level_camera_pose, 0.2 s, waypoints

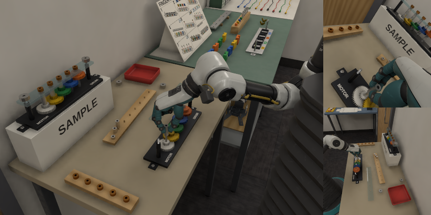R 15 526 615, -7 100 -4, -100 -6 6, 4, tips 16 36 124, 24 55 125, 6 55 125, -10 43 56, -22 42 51. Base. Camera 608, 0 59 81, 100 0 0
R504631404493600496400494506004t500500500i500500500m500500500r500500500l500500500 B500500500

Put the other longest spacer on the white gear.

R504633404493600496400494506000t502511496i499494498m500495497r499500500l501499501
